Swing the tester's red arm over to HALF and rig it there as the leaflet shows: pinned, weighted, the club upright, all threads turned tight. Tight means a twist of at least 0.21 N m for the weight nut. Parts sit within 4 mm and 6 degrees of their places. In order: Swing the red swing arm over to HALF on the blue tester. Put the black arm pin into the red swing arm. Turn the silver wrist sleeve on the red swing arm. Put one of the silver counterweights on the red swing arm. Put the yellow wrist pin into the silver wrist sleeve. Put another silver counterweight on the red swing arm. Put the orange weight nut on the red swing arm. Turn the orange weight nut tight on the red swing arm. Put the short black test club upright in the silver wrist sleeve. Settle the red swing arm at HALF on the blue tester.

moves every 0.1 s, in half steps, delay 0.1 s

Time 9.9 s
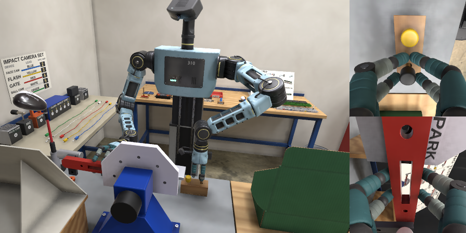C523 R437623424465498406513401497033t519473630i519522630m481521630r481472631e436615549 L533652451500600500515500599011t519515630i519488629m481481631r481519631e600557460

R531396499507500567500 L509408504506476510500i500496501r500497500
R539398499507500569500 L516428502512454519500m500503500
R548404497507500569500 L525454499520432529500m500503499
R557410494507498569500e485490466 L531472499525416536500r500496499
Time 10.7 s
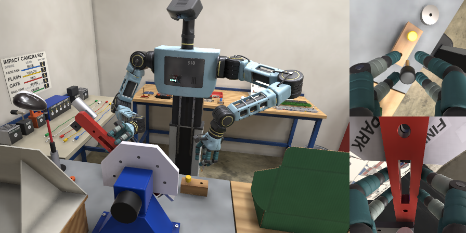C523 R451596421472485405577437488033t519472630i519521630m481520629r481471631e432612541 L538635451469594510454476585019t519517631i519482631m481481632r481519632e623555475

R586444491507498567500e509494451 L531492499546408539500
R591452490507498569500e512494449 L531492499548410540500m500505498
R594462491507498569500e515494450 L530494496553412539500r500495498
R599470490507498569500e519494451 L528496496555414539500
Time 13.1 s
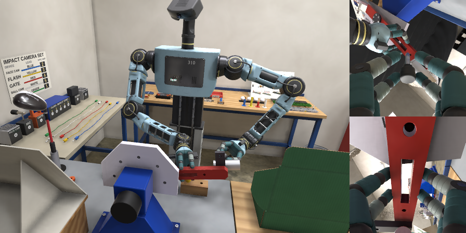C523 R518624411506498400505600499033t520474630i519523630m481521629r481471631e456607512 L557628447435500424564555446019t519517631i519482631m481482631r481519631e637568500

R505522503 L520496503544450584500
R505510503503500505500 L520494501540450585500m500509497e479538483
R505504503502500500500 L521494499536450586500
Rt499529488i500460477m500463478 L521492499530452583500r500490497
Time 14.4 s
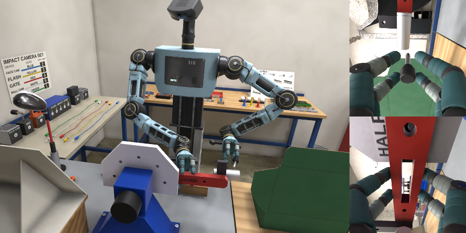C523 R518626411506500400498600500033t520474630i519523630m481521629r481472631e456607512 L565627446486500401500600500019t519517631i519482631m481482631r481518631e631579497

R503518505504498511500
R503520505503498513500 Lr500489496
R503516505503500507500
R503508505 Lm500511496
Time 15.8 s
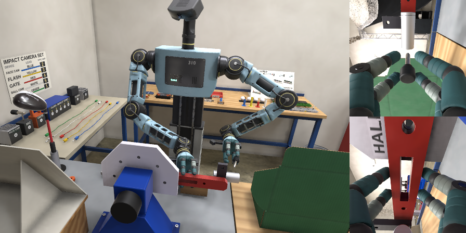C523 R519629412507502400494600501043t520469630i519528630m481526630r481466631e456607512 L566627446486500401500600500019t519517631i519482631m481482631r481518631e632579497

R492506562t499483500m500517501r500485499
R483502582503498497500t499496501i500506501m500507501r500497500 L493498503
R460498595512490491500t499497500i500506500m500507500r500497500 L477498503500498498500
R433494595524480483500m500505500 L454498502499496496500
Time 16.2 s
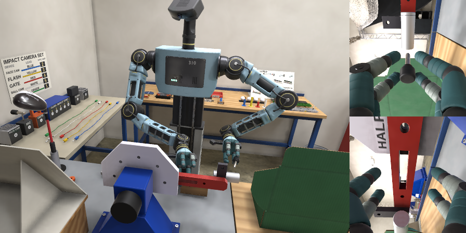C523 R517629424508504400495600504069t519457631i519541631m481541631r481456631e449610519 L565627446486500401500600500019t519517631i519482631m481482631r481518631e631579496

R406494589538476478500t500498500r500499500e345474561 L420496502497492493500
R391496582549474474500 L391496502498488489500r500488495
R384500576555480476500 L369496501498484489500
R385502574561488477500i500501500 L359498499498484489500m500513495e375594465
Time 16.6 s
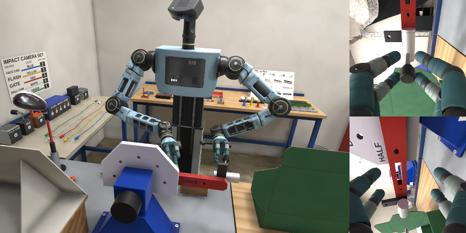C523 R501629438523526406506596528074t519454631i519545631m481545631r481455631e423604529 L550627446492499400505600499019t519517631i519482631m481482631r481518631e620591492

R385504572564502480500 L355498496500486492500
R386506568568512481500 L356496492499488494500e367576490
R387510564571524485500 L360496484502490498500r500487496e369566501
R387516562571534487500 L366496478502490502500e366550504
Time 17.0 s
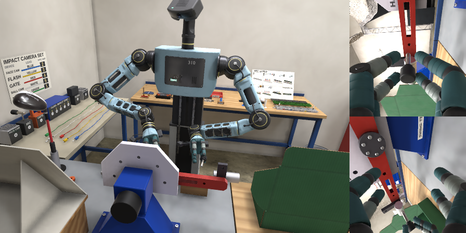C523 R482631449525555420518578560075t519454631i519545631m481545631r481455631e406589535 L526627444500499400509600499019t519517631i519482631m481482631r481518631e598605489

R390522561570544489500 L367498472502488509500e360536503
R392530559566554490500 L371500471501486515500e355522504
R394538558561564491500 L393502476501488515500
R396546558559572493500 L420500484501492513500
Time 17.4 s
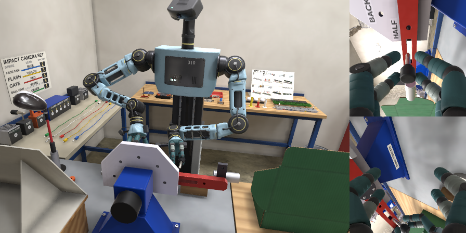C523 R463636459510580441542550576075t519454631i519545631m481545631r481455631e399580539 L505627439509499400504600499019t519517631i519482631m481482631r481518631e574610490

R399552557555576492500 L455500492m500513496
R402560553553578492500 L482500498501498504500r500486496
R401568547550574489500
R400576543548572486500
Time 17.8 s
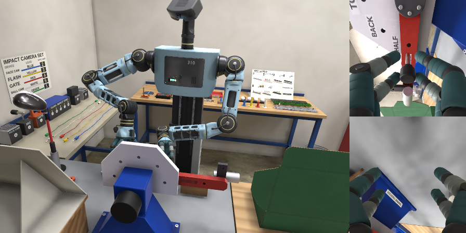C523 R446646468496594466574526563075t519454631i519545631m481545631r481455631e398578541 L499627438511500401500600500019t519517631i519482631m481482631r481518631e567610491

R401580539547566484500 Lr500486495
R408580536545560484500
R426566528536546486500
R448550521527532488500
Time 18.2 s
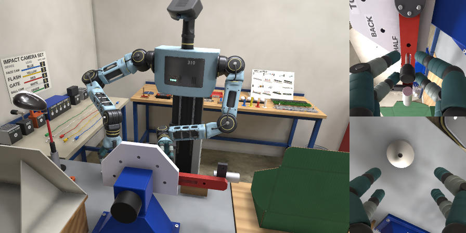C523 R431659474498600493593505537075t519454631i519545631m481545631r481455631e398579542 L499627438511500401500600500019t519517631i519482631m481482631r481518631e567610491

R470528514516518493500 Lm500514495
hold
R497502503502504500500
hold
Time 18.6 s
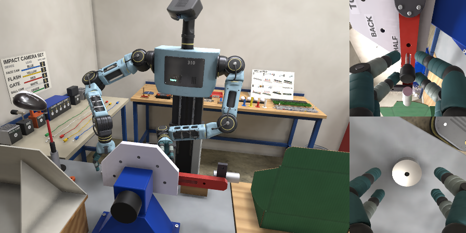C523 R427663476501600500595499530075t519454631i519545631m481545631r481455631e398579542 L499627438511500401500600500019t519517631i519482631m481482631r481518631e567610491

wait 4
L504498501m500514494r500486494
hold
hold
L504500501
Lm500515495
hold
hold
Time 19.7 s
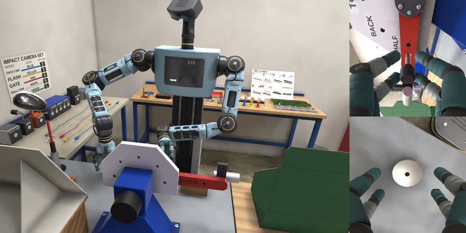C523 R427663476501600500596499529075t519454631i519545631m481545631r481455631e398579542 L499627438511500401500600500019t519517631i519482631m481482631r481518631e567610491

L501500496
L499500487500502500500r500485495
L498500473
L496502464500504500500
L496500464
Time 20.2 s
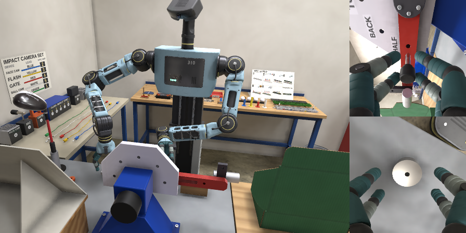C523 R427663476501600500596499529075t519454631i519545631m481545631r481455631e398579542 L499627435510500401500600500019t519517631i519482631m481482631r481518631e567610490

L496500470
L499498477
L500500484500502500500
L501498488
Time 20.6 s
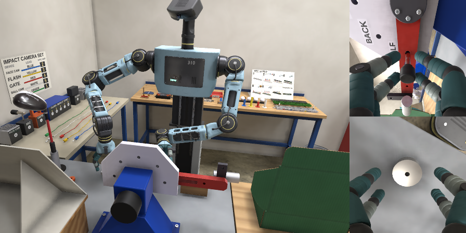C523 R427663476501600500596499529075t519454631i519545631m481545631r481455631e398579542 L498628430509500400501600500019t519517631i519482631m481482631r481518631e566609489

L502498492
L501498496
hold
hold
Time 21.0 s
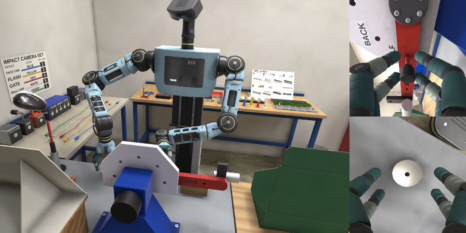C523 R427663476501600500596499529075t519454631i519545631m481545631r481455631e398579542 L498628429509500400501600500019t519517631i519482631m481482631r481518631e566608489

hold
L502498498
L501498494r500484495
L501498488m500516495
L500498484500502500500
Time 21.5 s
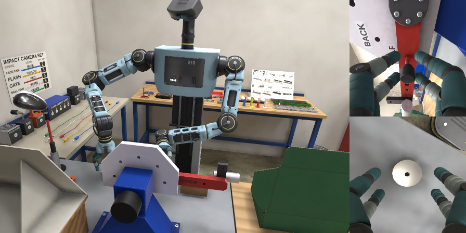C523 R427663476501600500596499529075t519454631i519545631m481545631r481455631e398579542 L497628428509500400501600500019t519517631i519482631m481482631r481518631e566608489

L501498478500506500500e506490485
L501498476500512500500m500516494e517488479
L501498476500518500500r500484494
L503500476500522500500
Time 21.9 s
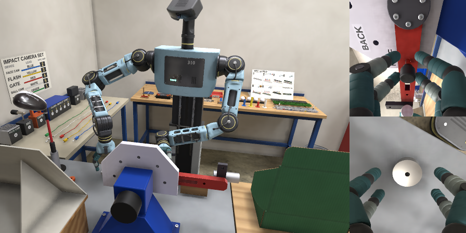C523 R427663476501600500596499529075t519454631i519545631m481545631r481455631e398579542 L497627424505500400501600500019t519517631i519482631m481482632r481518632e568607486

L502498482500520500500
L503498488500514500500
R502500500 L501498494500508500500
R502500500
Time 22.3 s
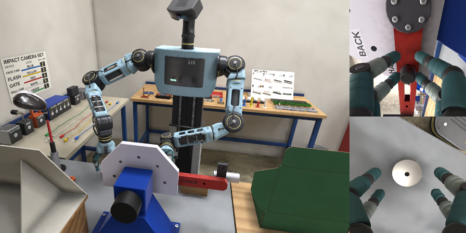C523 R427663476501600500596499529075t519454631i519545631m481545631r481455631e398579542 L497628421495500400501600500019t519517631i519482631m481482631r481518631e572606484

hold
Lm500515493
Lr500484493
hold
Lt500512500i500489500m500504496r500496496
L502498498t500523499i500477500m500489498r500510498
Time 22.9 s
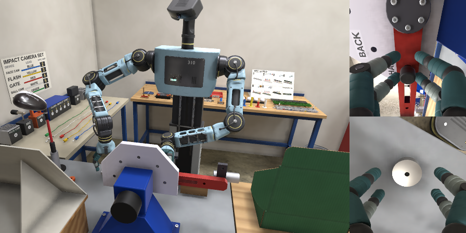C523 R427663476501600500596499529075t519454631i519545631m481545631r481455631e399580542 L496628421494500400501600500019t519518631i519482631m481482630r481518631e572606484

Lt500521500m500485499r500514499
L503498503m500482500r500517500
L503498513t500505500m500485502r500516501
L504498526m500489502
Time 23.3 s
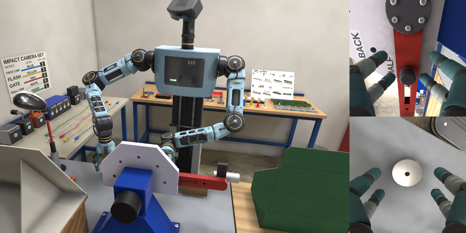C523 R427663476501600500596499529075t519454631i519545631m481545631r481455631e399579542 L496628421494500400501600500062t519539631i519461631m481468629r481531630e573606484

L510498547r500507501
L519500570
L548502568500502500500e550508514
L587500542500504500500e587496504
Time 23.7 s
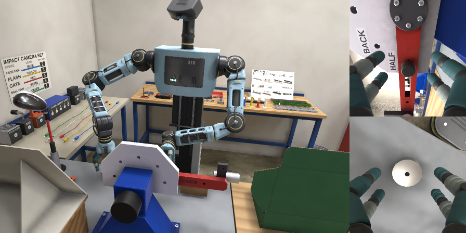C523 R427663476501600500596499529075t519454631i519545631m481545631r481455631e399579542 L498628429494500400501600500065t519541631i519460631m481460631r481540631e577608487

L622500514e620478497
L641500495500504500500e633466500
L648500491498504500500e636454506
L650500491498504500500e635444512
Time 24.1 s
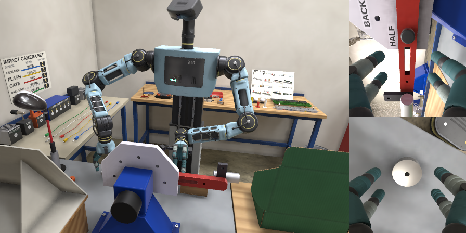C523 R427663476501600500596499529075t519454631i519545631m481545631r481455631e399580542 L517628431490501400501600501065t519541631i519460631m481460631r481540631e597603486

L652498492498504500500e629434519
L652496492498504500500e622424524
L645496486500504500500e609420527
L632496477500504500500e589424524
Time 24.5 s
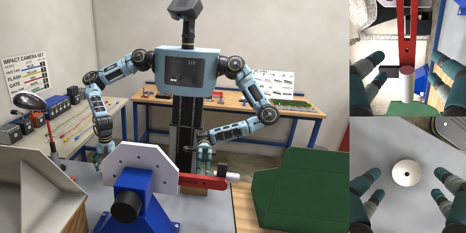C523 R427663476501600500596499529075t519454631i519545631m481545631r481455631e399579542 L541628430487501401501600501065t519541631i519460631m481460631r481540631e618591490

L601498462e558440515
L558498443498502500500
L522498439
L501498449
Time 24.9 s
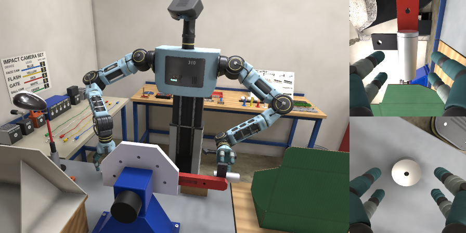C523 R427663476501600500596500529075t519454631i519545631m481545631r481455631e399579542 L556627422485500401501600500065t519541631i519460631m481460631r481540631e625584491

L497498467t500488500i500512500m500512500r500488500
L498498483
L499500494t500488500i500512500m500512500r500488500
L498500500t500489500i500512500m500512500r500488500
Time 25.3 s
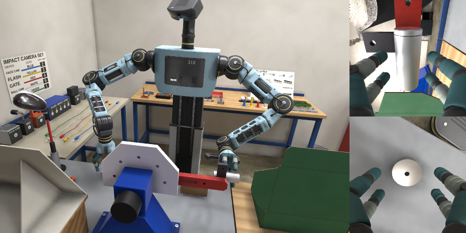C523 R427663476501600500596499529075t519454631i519545631m481545631r481455631e399579542 L556627417485500401502600500047t519531631i519468631m481468631r481532631e624584490

Lt500492498i500512498m500512497r500489498
Lt500496500i500504500m500504500r500496500
Lt500494498i500508498m500508498r500493498
Lt500484495i500523492m500523492r500478492
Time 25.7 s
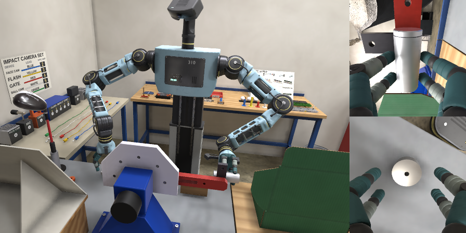C523 R427663476501600500596499529075t519454631i519545631m481545631r481455631e399579542 L556627416485500401502600500029t519522630i519477631m481477631r481523630e624584490

Lt500474489i500537482m500537481r500464482
Lt500473488i500539479m500540479r500461480
Lt500475489i500537480m500537480r500464481
L500498502t500477490i500535482m500535482r500466483
Lt500478491i500534483m500534483r500467484
Li500533484m500533484r500468485
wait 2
L498496502499500494500
L497494503497500485500t500479492i500532485m500532485r500469486
L495490503495500470500
L495486503492500453500
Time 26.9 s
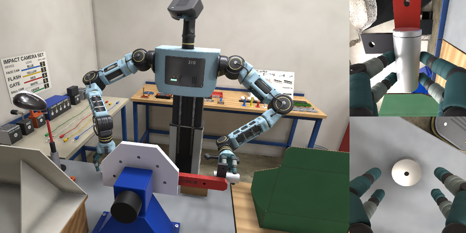C523 R427663476501600500596500529075t519454631i519545631m481545631r481455631e399579542 L556627416486500401506600499029t519522630i519477631m481478631r481523630e624584490

L493484503492500437500t500480492
L491482504491500424500m500530486r500469486
L489482504488500417500e499488485
L487484503489502415500
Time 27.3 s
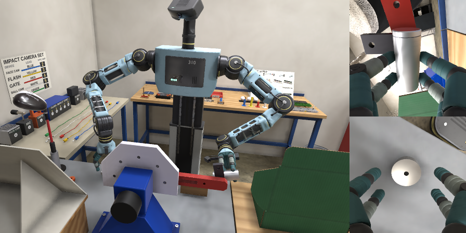C523 R427663476501600500596500529075t519454631i519545631m481545631r481455631e399579542 L555625417486500401539592495029t519522630i519477631m481478630r481523631e624583489

L485484505489502415500t500481493i500531486
L483486504489500415500
L481484504489500415500
L481486504489500415500
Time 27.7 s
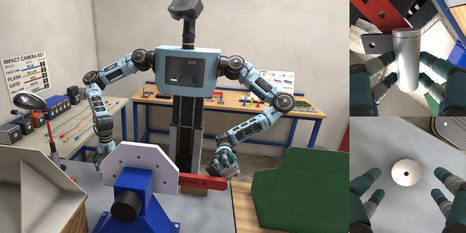C523 R427663476501600500596500529075t519454631i519545631m481545631r481455631e399580542 L553622417486500401576564489029t519522630i519477631m481478630r481523631e623582487

L479486503489500415500
L481488504488500417500
L483490502490500428500e489496483
L485492503491500439500e489494483
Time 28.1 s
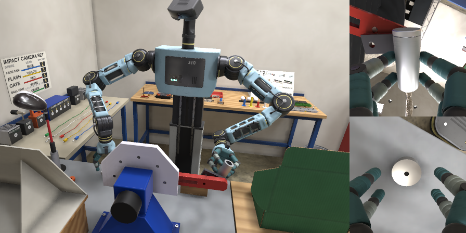C523 R427663476501600500596500529075t519454631i519545631m481545631r481455631e399580542 L550620417486500401596523486029t519522630i519477631m481478630r481523631e622581485

L489494502492500455500
L492494500495500468500
L496496501496500481500
hold
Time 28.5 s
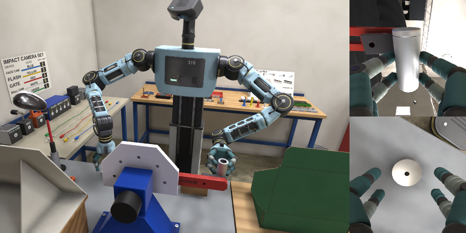C523 R427663476501600500596499529075t519454631i519545631m481545631r481455631e399579542 L548620418486500401599498486029t519522630i519477631m481478630r481523631e621581483

hold
hold
hold
R500506502 Lt500490498i500517495m500516495r500483495
R499518504 L502496502t500501500i500501500m500501500r500501500
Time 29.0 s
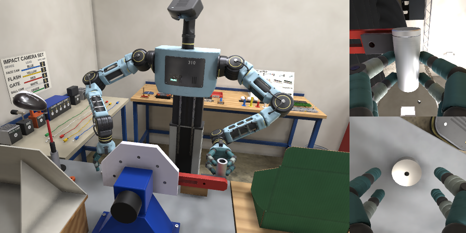C523 R427663476501600500596499529075t519454631i519545631m481545631r481455631e399579542 L547620418486500401599496486029t519522630i519477631m481478630r481523631e621581483

R499534504 L501496504t500502500i500498500m500498500r500502500
R497546503 L501496506t500504500i500496500m500496500r500504500
R497546503 L503498515t500510500i500490500m500489500r500510500
R500538502t500506500i500494500m500494500r500506500 L505500530t500519501i500482500m500481500r500519500
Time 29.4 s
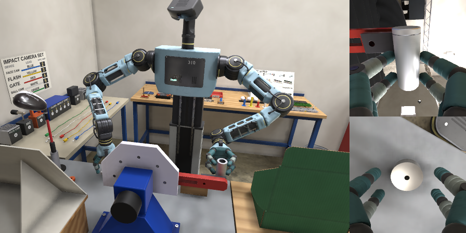C523 R426669476501600500596499529075t519454631i519545631m481545631r481455631e400582541 L547619418486500401599495486035t519525630i519474631m481475631r481527631e621581483

R502524502t500512500i500488500m500488500r500512500 L509500559500502500500t500516501i500485500m500484500r500515500
Rt500512500m500488500r500512500 L512500583497504497500t500499500i500501500m500501500r500498500
R502502502t500512500i500488500m500488500r500512500 L514490591487516487500m500507500r500492500
L513482585475530476500
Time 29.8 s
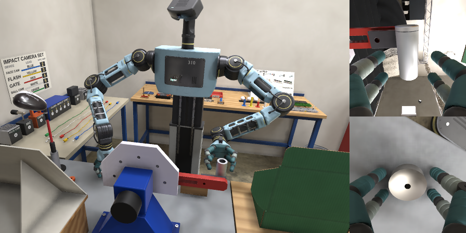C523 R426673476501600500596499529054t519465631i519536631m481535631r481465631e401584540 L549619428484500401599494484059t519537631i519462631m481463631r481538631e624581487

Rt500508499i500487498m500487498r500513498 L512474574465544465500
Rt500504500i500496500m500496500r500504500 L510472564458552458500
Rt500508498i500488497m500488497r500513497 L507472557455556453500
Rt500519494i500473490m500471490r500529490 L508476553454558450500
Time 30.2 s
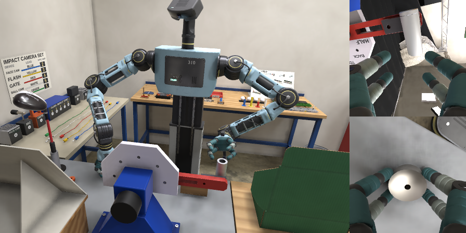C523 R426673476501600500596499529039t519472631i519527631m481529631r481471631e401584540 L550615440460487409589471465047t519532631i519468631m481469631r481532631e632573493

Rt500527489i500462481m500460481r500540481 L507482549454560450500
Rt500522492i500468486m500466485r500534485 L504486546454560450500
Rt499514496i500477492m500476492r500524492 L501494541454560450500
Rt499510498i500483495m500481495r500519495 L496498536454558449500
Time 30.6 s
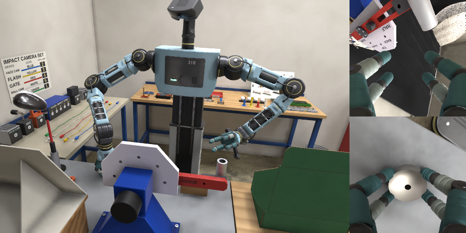C523 R426673476501600500596499529034t520475630i519525630m481527630r481473630e401584540 L550611448429481432563439452047t519531631i519468631m481469631r481531631e638563500

Rt499509498i500484495m500482495r500517495 L493506529452558448500
Ri500485496m500483496 L493508523452558448500
Rt499509498i500486497r500516496 L490514516452558448500
Rm500484496 L489518514450556448500
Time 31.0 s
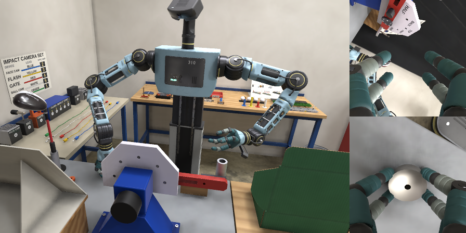C523 R426673476501600500596499529035t519474630i519526630m481527631r481473631e401584540 L548612454408490463526413457047t519531631i519468631m481469631r481531631e640558502

Rt499508498i500487497r500515496 L485522511450556450500
Rm500484496 L484524507450556450500
Rt500508498m500485496r500514496 L482526506448558451500
L480528506448558451500
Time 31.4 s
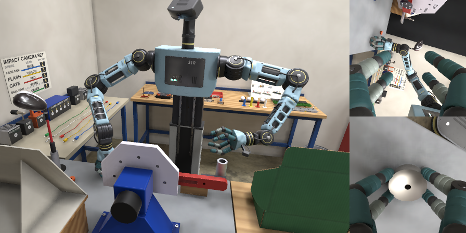C523 R426673476501600500596499529036t519474630i519526631m481528631r481473631e401584540 L545616457401511494490402482047t519531631i519468631m481469631r481531631e639558500

L480528506447558453500
L478528505447558453500e480500454
R500498502 L476528505445558455500e475494447
L474528506445558455500
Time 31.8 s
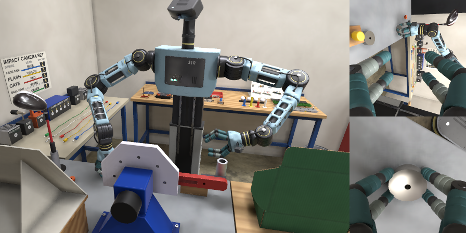C523 R427673476501600500596499529036t519474630i519526631m481528631r481472631e401584540 L542622458409538518465408519047t519531631i519468631m481469631r481531631e636558493

L474528506445558455500
L472528504445560455500
L470530504445560455500
Ri500488496 L467532503444560457500
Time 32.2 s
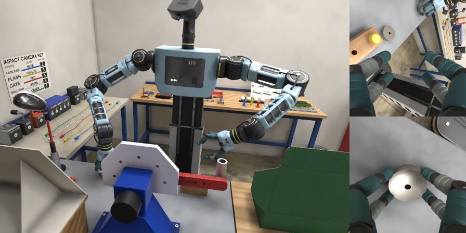C523 R426673476501600500596499529036t519474630i519526631m481528631r481472631e401584540 L538628459431566529458430558047t519531631i519468631m481469631r481531631e630557483

L463534502444560457500
L459536501446562457500
L452540495447564455500
L446544492449564455500e376484412
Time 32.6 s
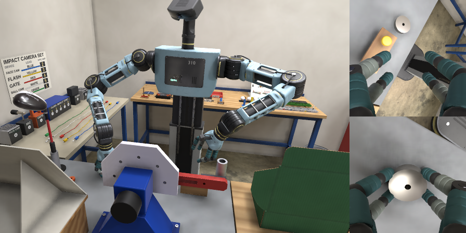C523 R426673476501600500596499529036t519474630i519526630m481528631r481473631e401584540 L532634459460588525471462588047t519531631i519468631m481469631r481531631e617555470

Ri500486496m500484495r500515496 L439552488453566456500e353484415
Re499498496 L436556485456564457500e342494429
L442550487463556463500
L455538490473542473500
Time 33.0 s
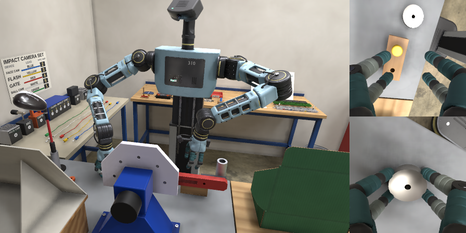C523 R426673476501600500596499529036t519474630i519526630m481528631r481473631e401584540 L523644456490599509501491600047t519531631i519468631m481469631r481531631e593553458

Rt499509498r500516496 L474524496483524484500
Rm500483495
hold
hold
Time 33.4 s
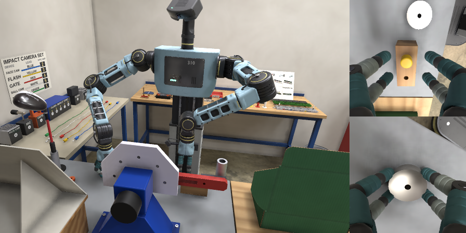C523 R426673476501600500596500529036t519474630i519526630m481528630r481473631e401583540 L519647455501600500515500599047t519531631i519468631m481469631r481531631e585554456

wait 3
L504500501
L506500501
hold
hold
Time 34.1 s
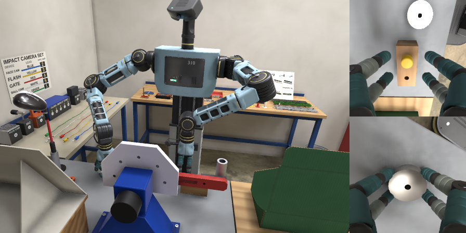C523 R426673476501600500596499529036t519474630i519526630m481528630r481473631e401583540 L519648455501600500515500599047t519531631i519468631m481469631r481531631e585554456

hold
R502484502 L502510500500502500500
R503468503 L500522500
R508438500498496502500i500485496m500482495r500517495 L500544498
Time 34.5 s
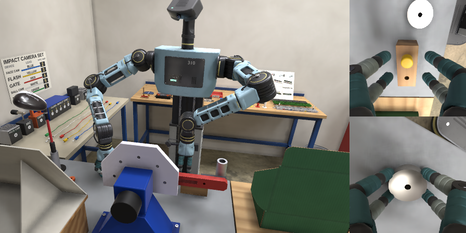C523 R426672476501600500596499529036t519474630i519526630m481528631r481473631e400583541 L519649455501600500515500599047t519531631i519468631m481469631r481531631e585555456

R513414495493492503500i500486497m500484496r500516496 L500560498
R527390490487484503500t500510498i500484496m500481495r500518495 L502560500
R537380482483478504500t500512497i500481495m500479494r500521494 L502548500500500502500t499495501i500506500m500506500r500494500
R544374477480474499500t500513496i500479493m500476492r500523492 L502528500t499489501i500512500m500512500r500488500
